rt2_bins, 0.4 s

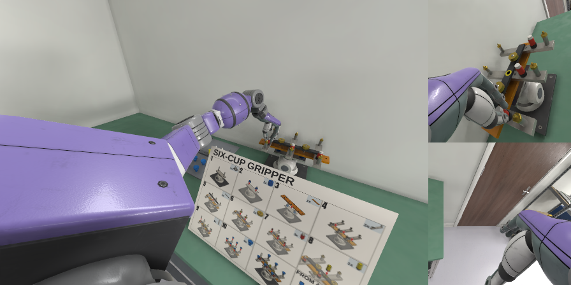R 380 -438 476, 0 0 -100, 98 -18 0, 96, tips 15 -12 123, 21 106 124, 4 106 125, -13 107 122. L 622 484 179, 4 2 -100, -98 21 -3, 7, tips 16 -36 125, 24 -56 125, 6 -60 126, -11 -43 56. Base. Head 63 32. Camera 127 80 516, 39 76 -52, 89 -45 0

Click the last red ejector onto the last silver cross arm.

0 128 128 128 128 128 128 0 128 128 128 128 128 128 128 128 128 128 128 128 128 128 128 128 128 128 214 128 136 128 129 122 128 128 122 128 128 128 129 128 128 128 128 128
